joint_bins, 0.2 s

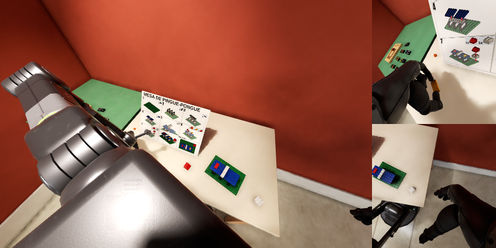R joints 67 79 -65 111 -80 84 -144, 331 -329 313, -57 29 -77, 82 8 -57, 96, tips 15 -12 123, 21 106 124, 4 106 125, -13 107 122, -28 104 102. L joints 8 93 -82 122 2 -65 155, 134 520 59, 0 2 -100, -33 -94 -2, 16, tips 17 -25 107, 17 -67 108, 6 -45 62, -10 -43 56, -22 -42 51. Torso joints 399. Base. Head 40 52. Camera 47 48 724, 47 39 -79, 64 -77 0

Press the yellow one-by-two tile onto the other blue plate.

128 128 128 128 128 128 128 255 128 128 128 128 128 128 128 128 128 128 128 128 128 128 128 129 122 131 140 124 114 117 2 128 128 128 128 128 128 128 128 128 128 128 128 128 128 128 128 128 128 128 128 128
